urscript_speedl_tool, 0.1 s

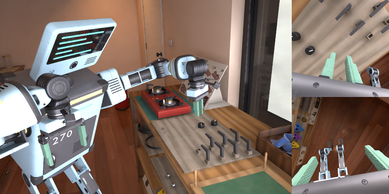R -269 369 600, 0 100 0, -60 0 -80, 110. L 209 434 959, 4 100 -4, -67 0 -74, 24. Base. Camera 1479, -3 33 94, 100 8 0

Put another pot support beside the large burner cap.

speedl(in_tool([0.000, 0.000, 0.000, 0.00, 0.00, 0.00]), a=5) # right
rq_move(0) # right
speedl(in_tool([0.138, 0.060, 0.010, -0.04, 0.01, 0.72]), a=5) # left
rq_move(200) # left
set_base([0.000, 0.000, 0.00])
